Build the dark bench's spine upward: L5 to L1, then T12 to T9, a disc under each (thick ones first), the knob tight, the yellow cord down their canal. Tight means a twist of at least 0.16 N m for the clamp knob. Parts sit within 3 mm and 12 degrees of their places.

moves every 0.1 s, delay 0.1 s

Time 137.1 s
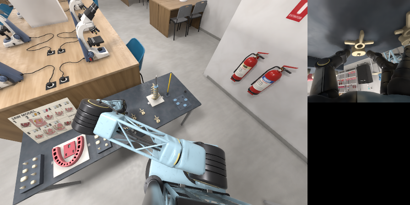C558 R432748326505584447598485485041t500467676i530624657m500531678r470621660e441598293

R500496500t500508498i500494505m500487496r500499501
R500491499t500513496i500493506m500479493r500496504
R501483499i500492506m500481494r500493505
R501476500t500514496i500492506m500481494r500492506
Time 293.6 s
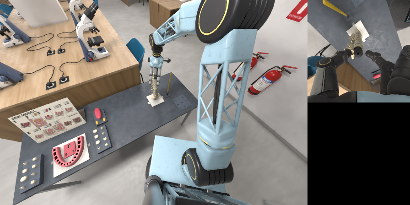C558 R505656419500600501484501401041t500467676i530623658m500531678r470622660e545529326

Rt500507500m500493500
Rt500510500m500490500
R500501500500502500500t500510500i500502498m500494500
R500501500500512500500t500505500m500494500
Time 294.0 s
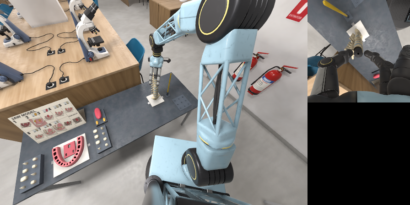C558 R505656419500600501482501402025t500474676i530622659m500523678r470621661e545529326

R500500499500525500500t500505498i500502498m500491497r500503497
R500500499500536500500t500515494i500499501m500474489r500500499
R500501500500542500500t500526488i500496504m500461479r500497503e483499495
R500500500500544500500t500528487i500492506m500459477r500494504
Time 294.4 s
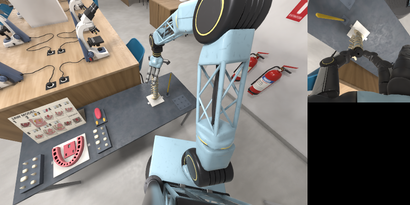C558 R505656419500600501438501422021t500476675i530620661m500520678r470617664e540528325

R500499500500545500500t500529486i500491507m500458476r500494504
R500499500500545500500t500529487i500492506r500493505
R500499501500545500500i500492505r500492505
R500499501500545500500i500495503r500492505
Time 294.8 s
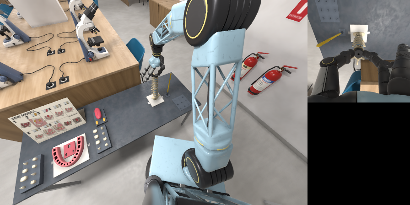C558 R505656419500600500402500479020t500477675i530609669m500520677r470609669e534528324

R500499500500545499500i500496502r500493504e482501496
R500499500500545499500i500494503r500493504
R500499500500545500500
R500499500500545500500i500494503r500495502
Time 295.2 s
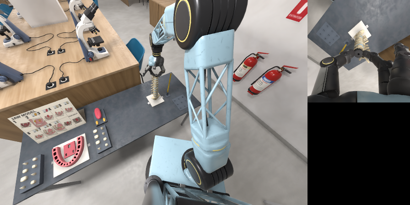C558 R506656419501600500408501538020t500477675i530604672m500520677r470602673e528529322

R500499500500545499500i500494503m500457476
R500499500500545499500i500494503r500497501e482503496
R500499500500546500500r500496501
R501499500500547500500
